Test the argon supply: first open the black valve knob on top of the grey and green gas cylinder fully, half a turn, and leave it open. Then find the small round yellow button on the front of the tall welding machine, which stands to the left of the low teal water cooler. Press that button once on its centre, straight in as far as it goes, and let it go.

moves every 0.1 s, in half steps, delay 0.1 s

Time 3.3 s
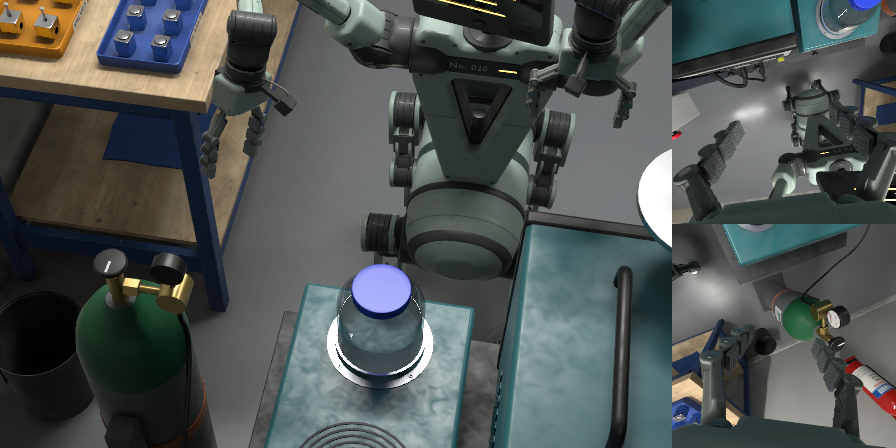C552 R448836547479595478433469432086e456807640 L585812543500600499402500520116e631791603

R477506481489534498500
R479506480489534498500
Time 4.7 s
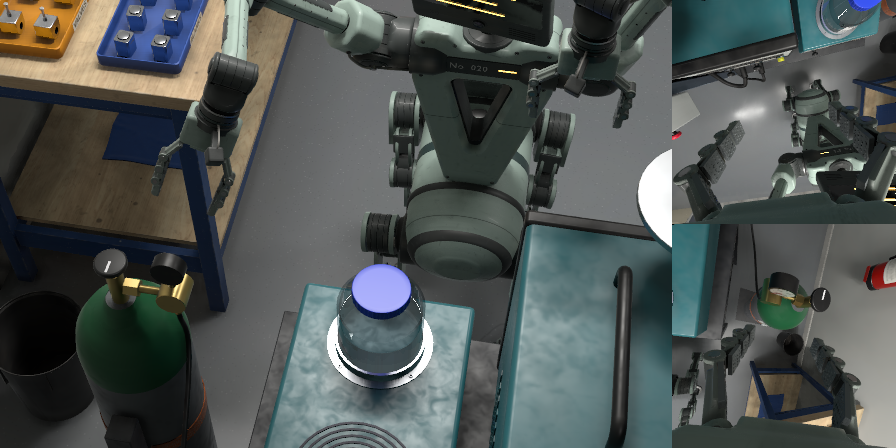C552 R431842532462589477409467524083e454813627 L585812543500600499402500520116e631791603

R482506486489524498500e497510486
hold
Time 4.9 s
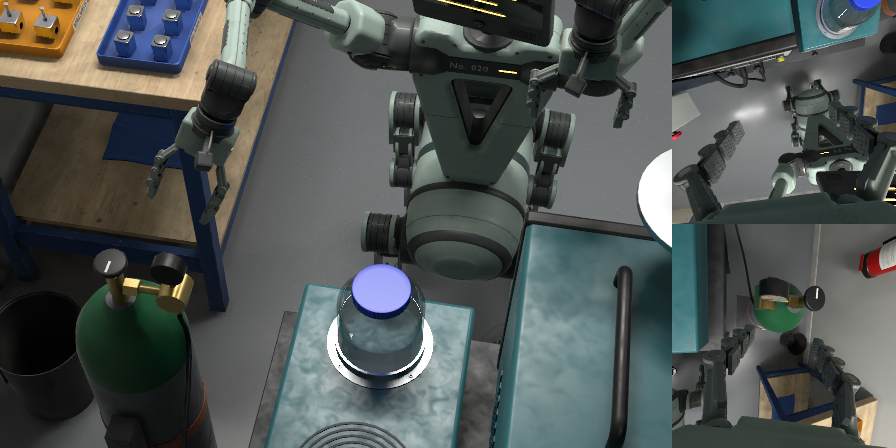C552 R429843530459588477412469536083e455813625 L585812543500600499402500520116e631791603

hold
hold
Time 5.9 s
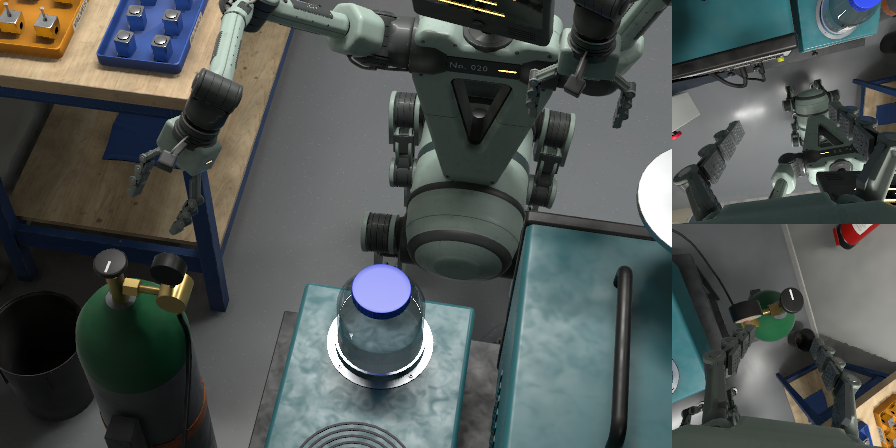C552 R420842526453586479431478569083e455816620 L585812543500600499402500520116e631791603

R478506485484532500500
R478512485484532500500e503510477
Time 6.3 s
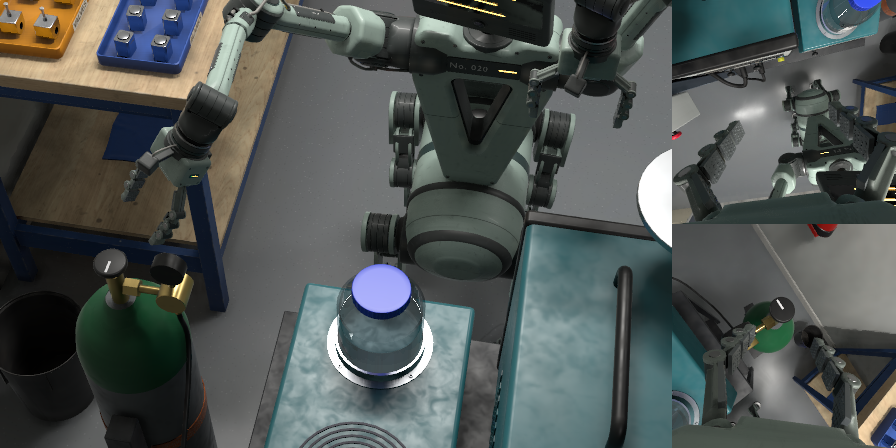C552 R415844523448583481450488586083e456818615 L585812543500600499402500520116e631791603

R483522480484532502500e504516474
R482524478484530502500e504522472
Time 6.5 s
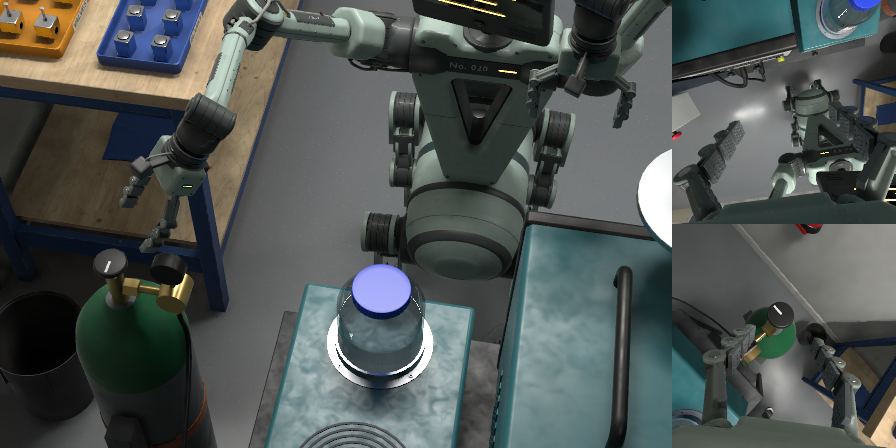C552 R413846520445582483462493592083e457820612 L585812543500600499402500520116e631791603

R484522477484528502500e499528469
R490514486490518502500e497522480
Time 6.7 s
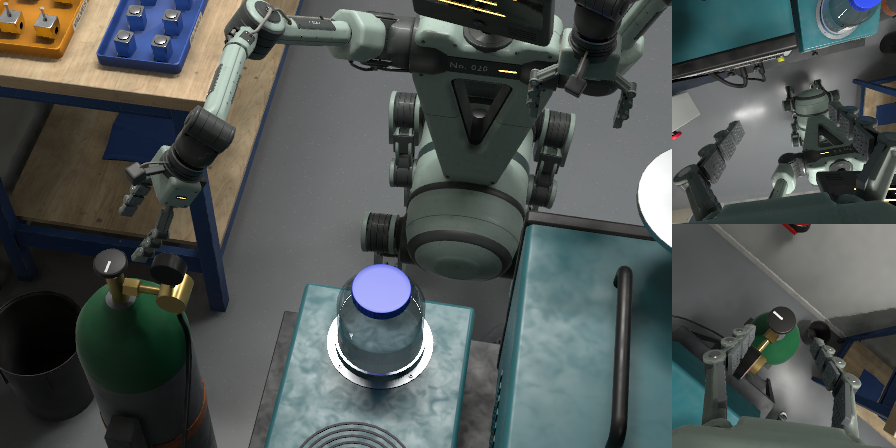C552 R411849518443581485473499596083e457822609 L585812543500600499402500520116e631791603

hold
hold
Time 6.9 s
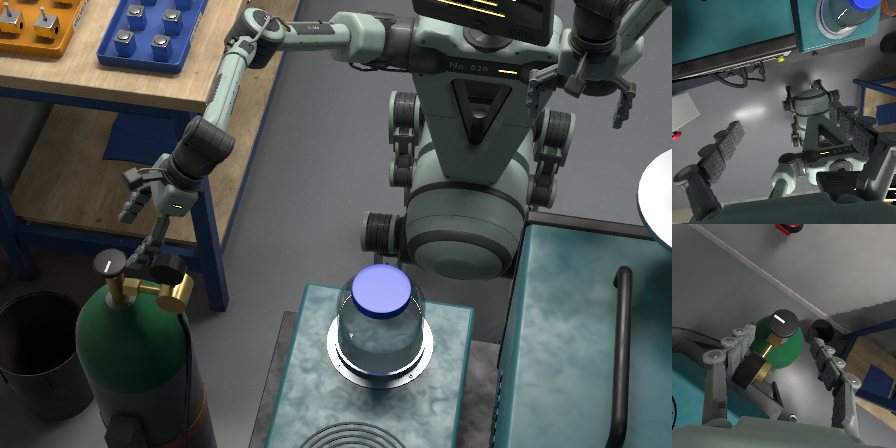C552 R410850516441580486478501598083e457825606 L585812543500600499402500520116e631791603

hold
R491510498500500500492
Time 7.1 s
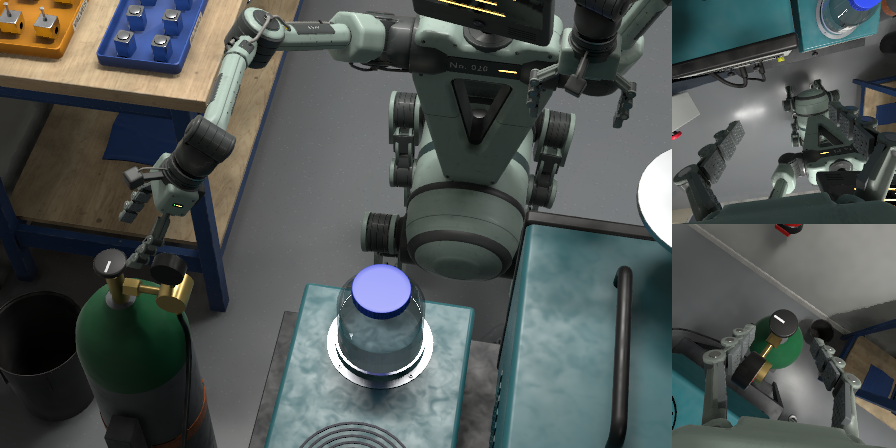C552 R410849516441580486478501598083e457825606 L585812543500600499402500520116e631791603

R483522496
R478530495
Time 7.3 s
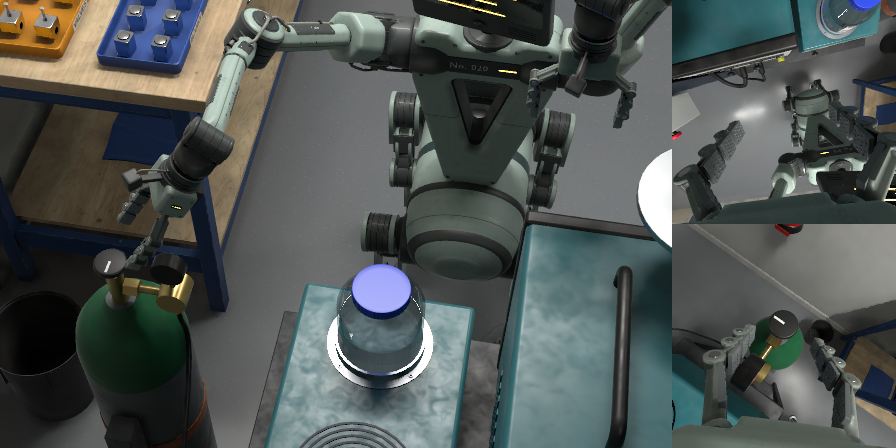C552 R409851516441580486478501598083e457825606 L585812543500600499402500520116e631791603

R476530494
R476530494
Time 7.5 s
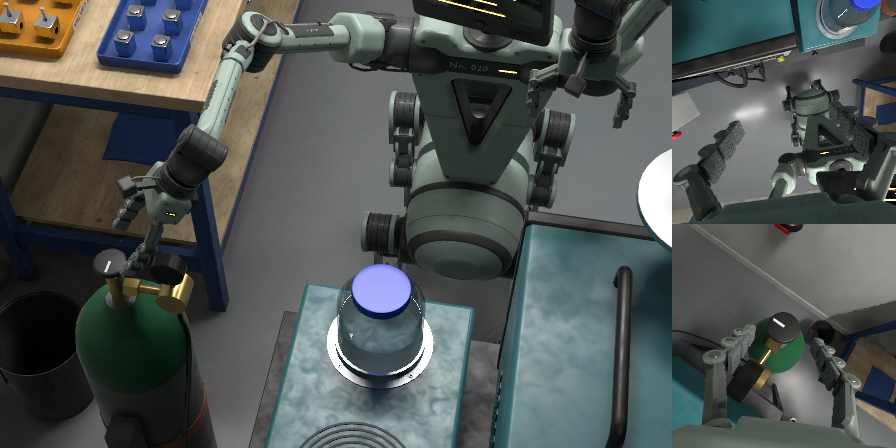C552 R406854515441580486478501598081e456827606 L585812543500600499402500520116e631791603

R476530494
R480526495
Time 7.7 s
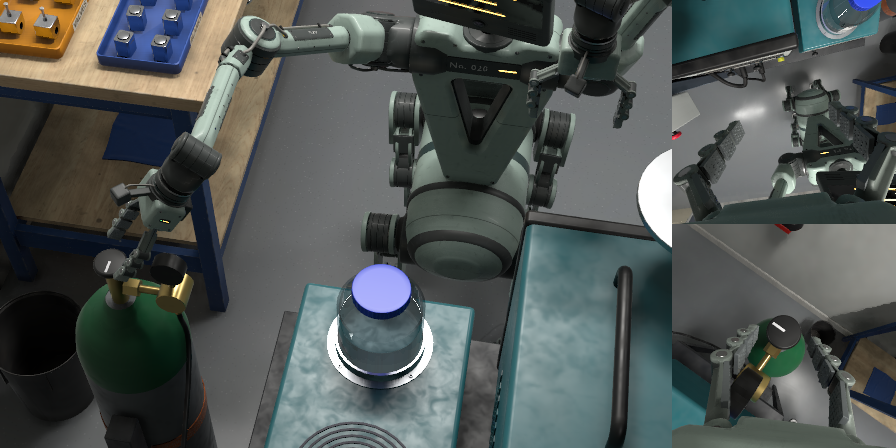C552 R404858515441580486478501598075e455828605 L585812543500600499402500520116e631791603

R483520496
R487514497
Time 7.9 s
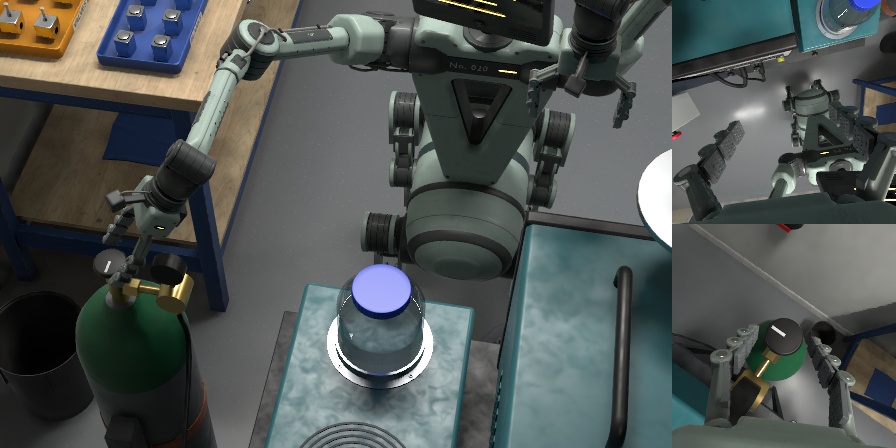C552 R401861514441580486478501598075e455830604 L585812543500600499402500520116e631791603

R491512496
R495508497
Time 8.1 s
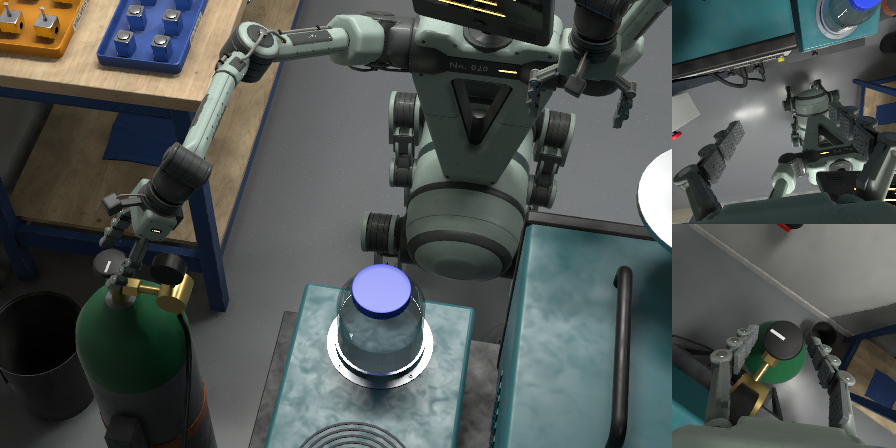C552 R400862514441580486478501598075e454831604 L585812543500600499402500520116e631791603

hold
hold
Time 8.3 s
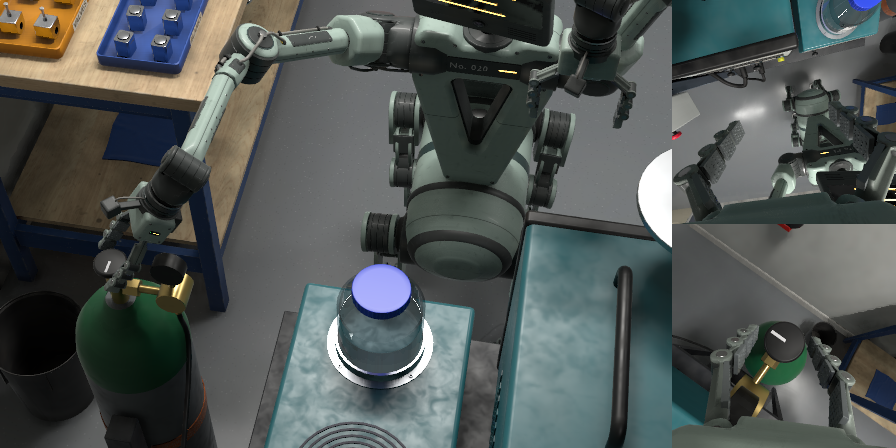C552 R400863513441580486478501598075e454831603 L585812543500600499402500520116e631791603

hold
hold
R502500501500500500460
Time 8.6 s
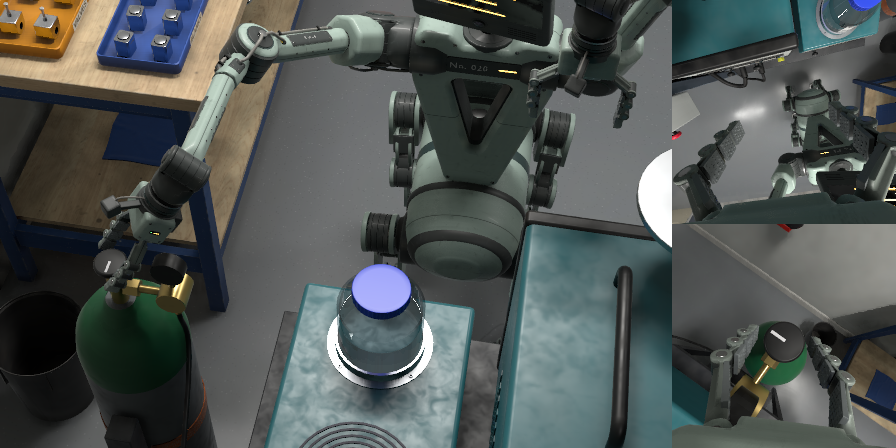C552 R400863513441580486478501598075e454831604 L585812543500600499402500520116e631791603

hold
hold
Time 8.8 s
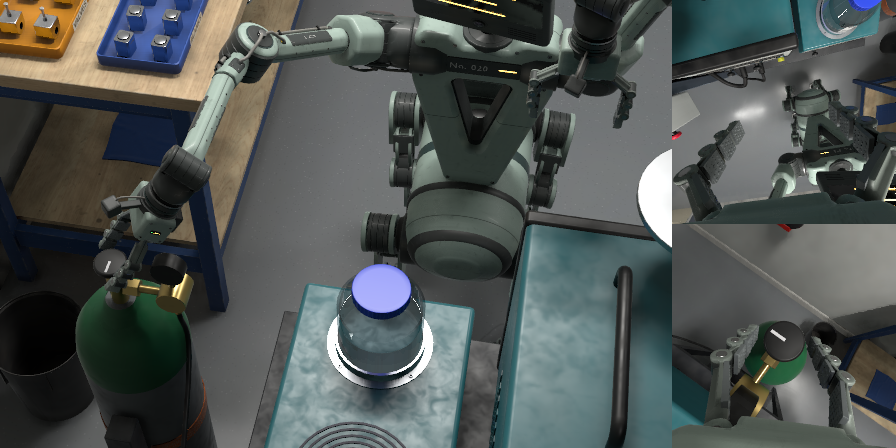C552 R400863514441580486478501598075e454831604 L585812543500600499402500520116e631791603

hold
hold
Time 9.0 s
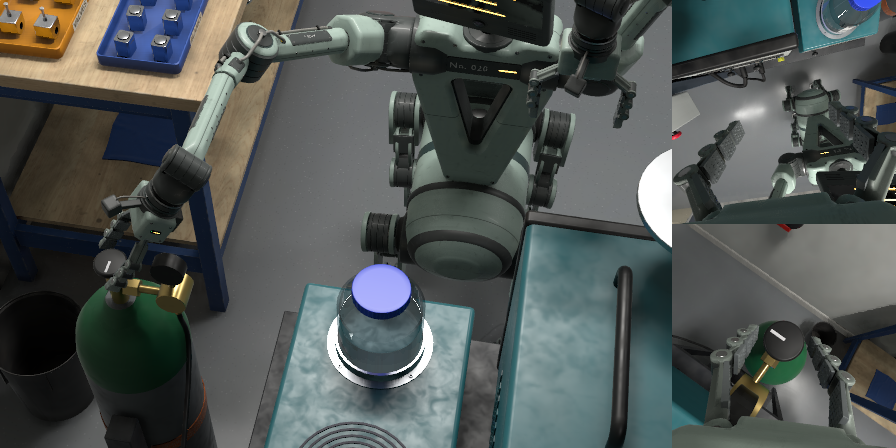C552 R400863514441580486478501598073e454831604 L585812543500600499402500520116e631791603

hold
hold
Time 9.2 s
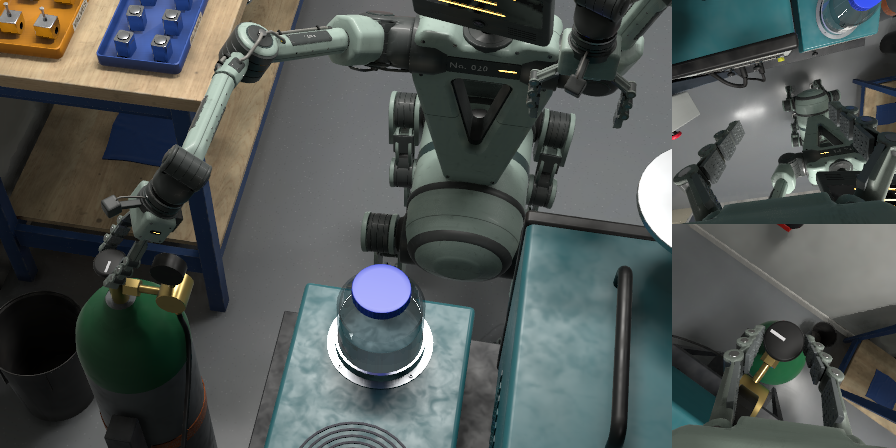C552 R400863514441580486478501598055e454831604 L585812543500600499402500520116e631791603

hold
hold
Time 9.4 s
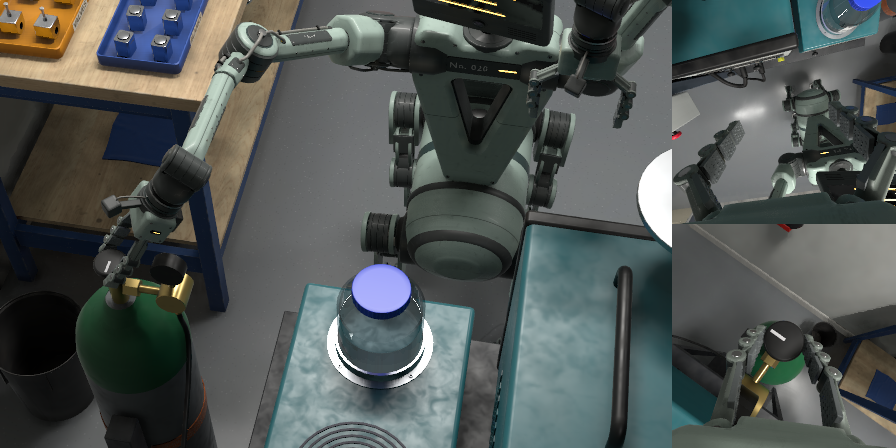C552 R400863514441580486478502598054e454831604 L585812543500600499402500520116e631791603

hold
R500500500500498500500
R500502500500492500500
R500502500500482500500
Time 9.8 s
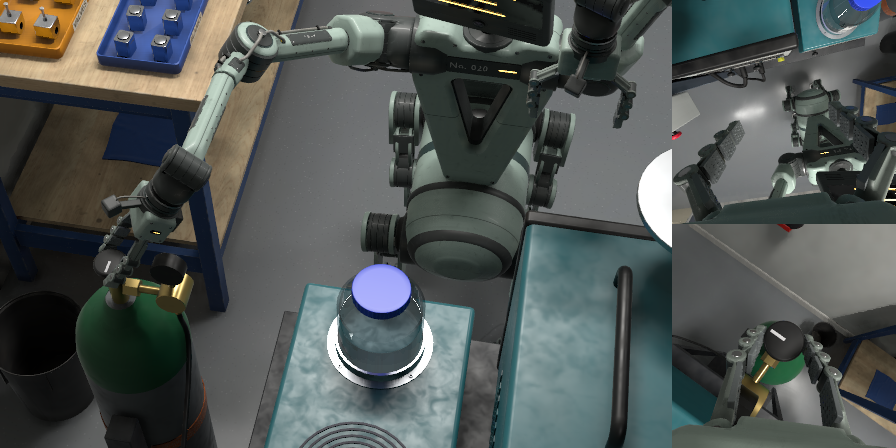C552 R400863514441580485477502597054e454831604 L585812543500600499402500520116e631791603

R500502500500474500500
R500502500500470500500
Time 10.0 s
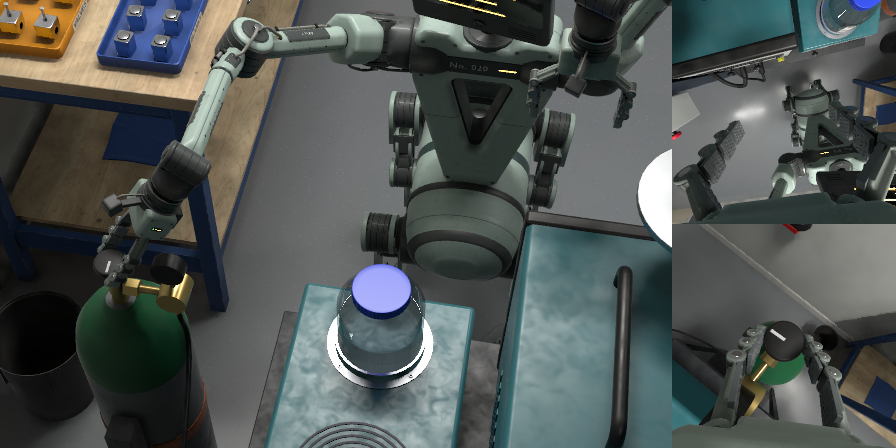C552 R400863514443579481470501595054e452831607 L585812543500600499402500520116e631791603

R500502500500468500500
R500502500501468498500e472512538
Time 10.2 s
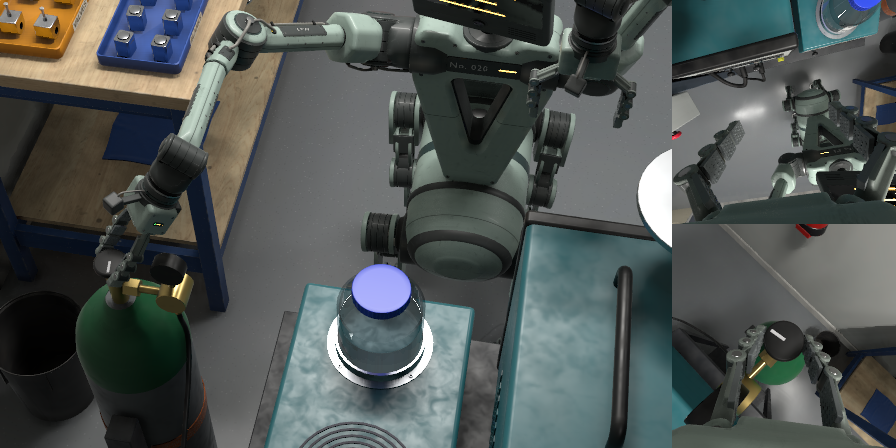C552 R400863514445579474459501591054e449831611 L585812543500600499402500520116e631791603

R500502500501468498500
R500502500500472500500
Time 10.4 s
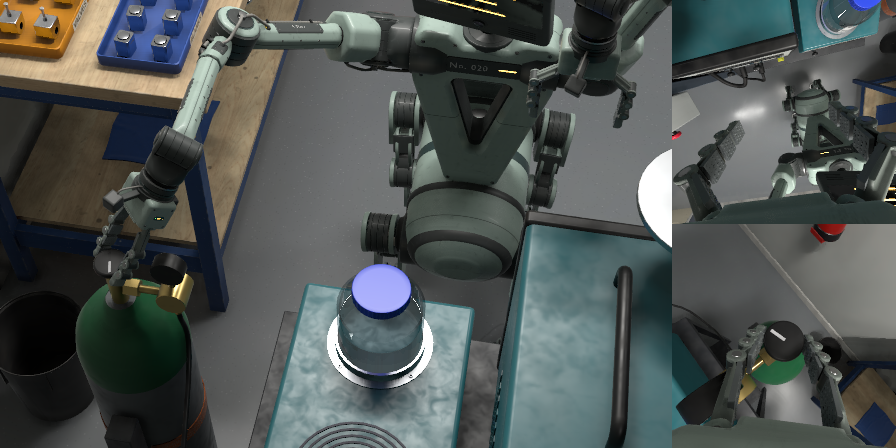C552 R400863514449580468448501586054e446832615 L585812543500600499402500520116e631791603

R500502500500484500500
hold
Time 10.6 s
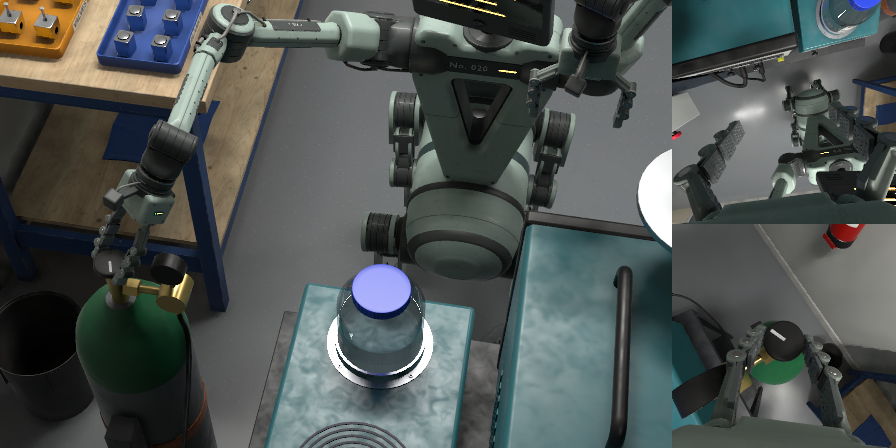C552 R400863514452580463441501581054e443833618 L585812543500600499402500520116e631791603

hold
R500502500500486500500
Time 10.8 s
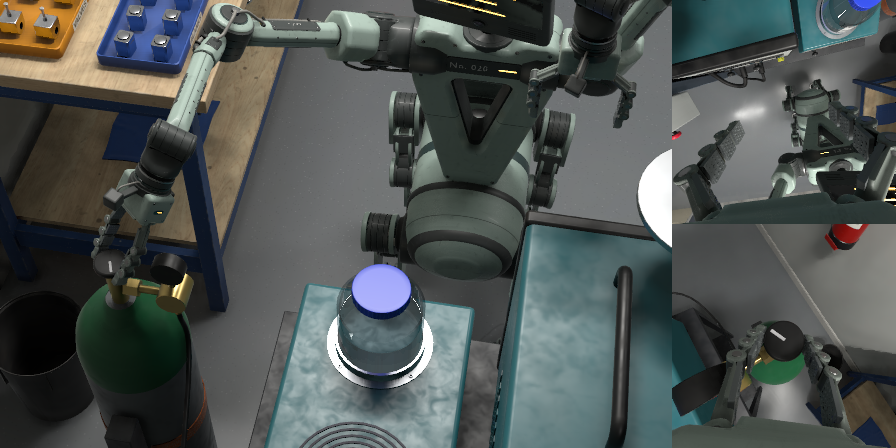C552 R400863514452580463440501580054e443833618 L585812543500600499402500520116e631791603

R500502500500474500500
R498502500500468500500
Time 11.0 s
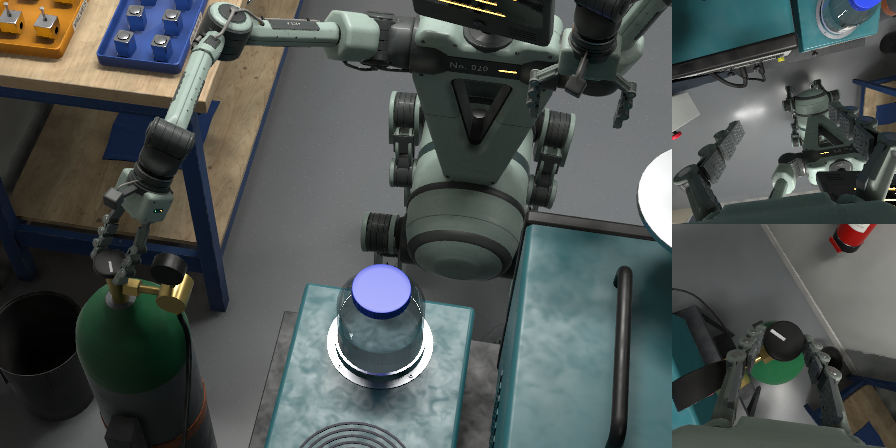C552 R400863514455580460435501576054e442833620 L585812543500600499402500520116e631791603

R500502500500466500500
R498502500500464500500
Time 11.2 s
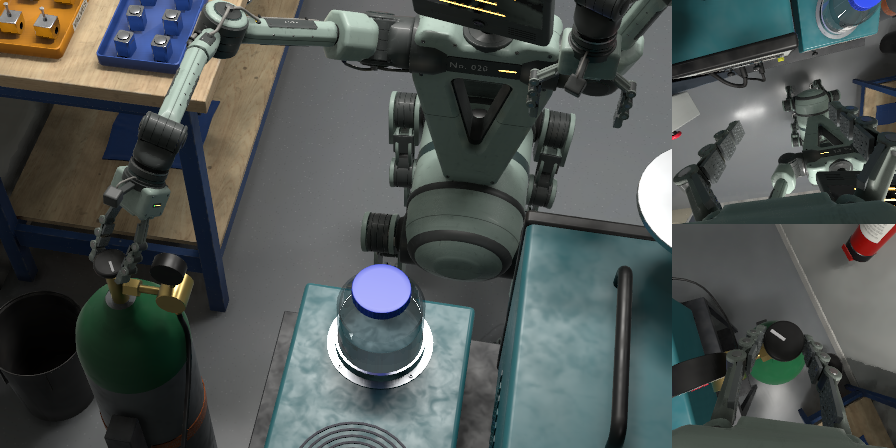C552 R400863515460580455426501568054e440834622 L585812543500600499402500520116e631791603

R498502500500462500500
R498502500500462500500e484522510
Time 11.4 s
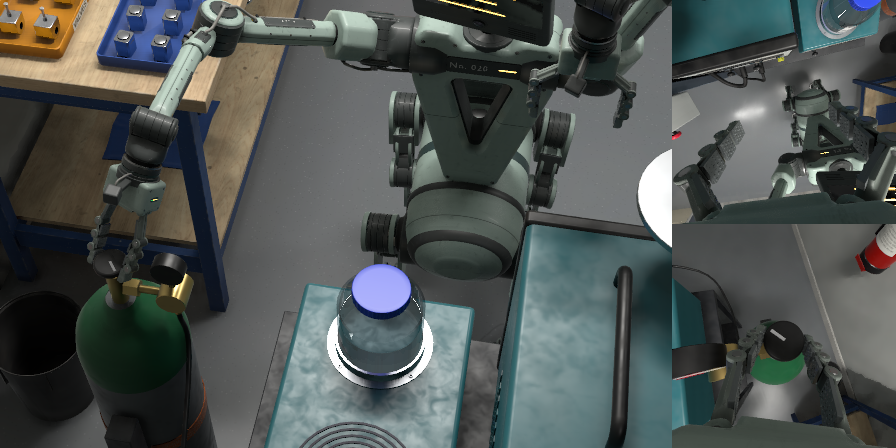C552 R400863515467580450418501557054e438836625 L585812543500600499402500520116e631791603

R498502499500464500500
R498502499500464500500
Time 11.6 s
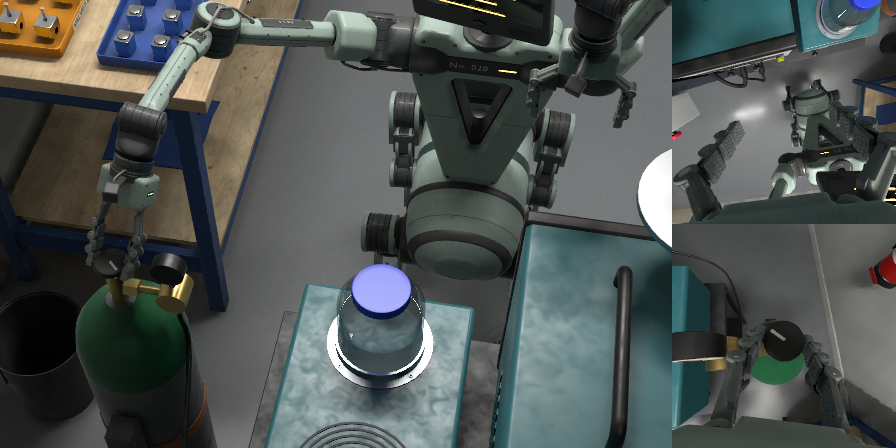C552 R400863515474580445410501544054e437838626 L585812543500600499402500520116e631791603

R498502500500464500500
R498502500500464500500
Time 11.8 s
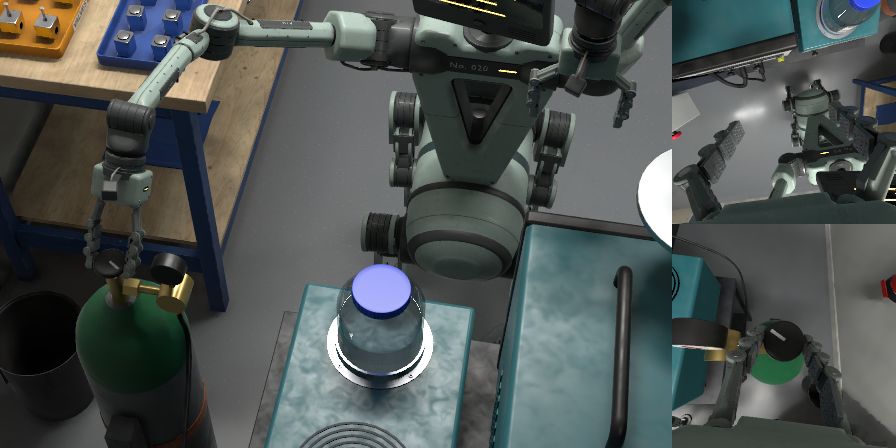C552 R400863515482580442405501532054e436840626 L585812543500600499402500520116e631791603

R498502500500464500500
R500504500500464500500
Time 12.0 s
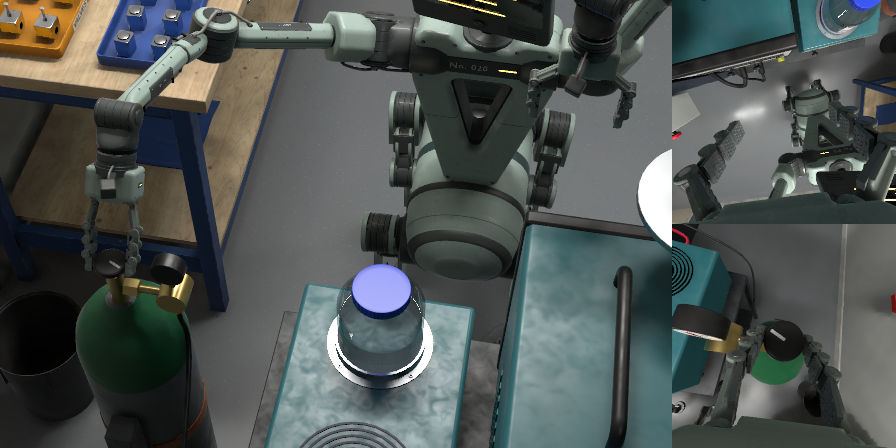C552 R399863515490580440402501518054e436841626 L585812543500600499402500520116e631791603

R500504500500464500500
R498504499502464500500
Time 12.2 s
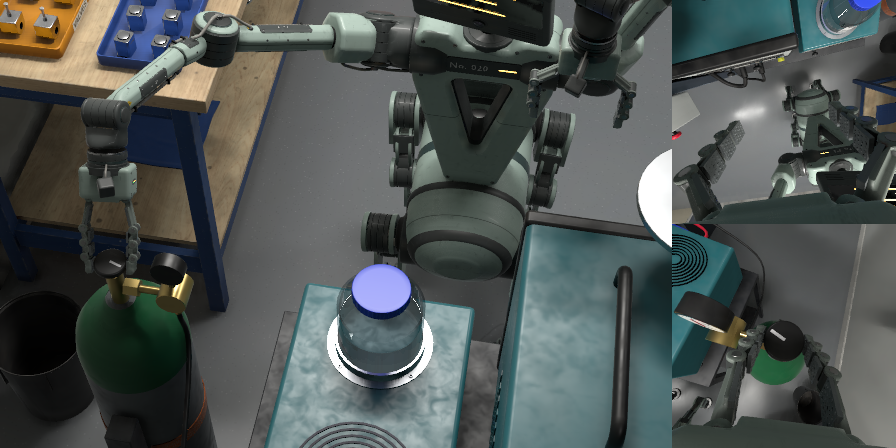C552 R399863515498579439400501505054e436842624 L585812543500600499402500520116e631791603

R498504499502464500500
R500504498500470500500
